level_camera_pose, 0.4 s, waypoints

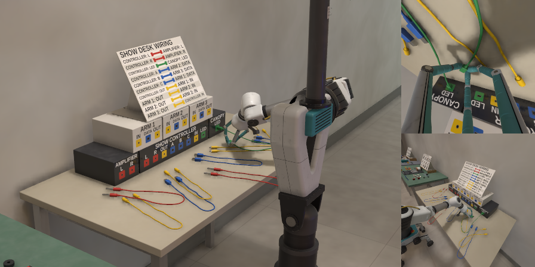R 137 929 2375, -27 80 53, -89 0 -45, 8, tips 0 -23 199, 2 2 199, -6 2 201. Base. Camera 940, 0 35 94, 100 -1 0
R534732844473580553411500455008t500500500i500500500m500500500 B500500500

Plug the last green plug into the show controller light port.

R534731844473581553411500455044t500530489i465479478m540479476 B500499500
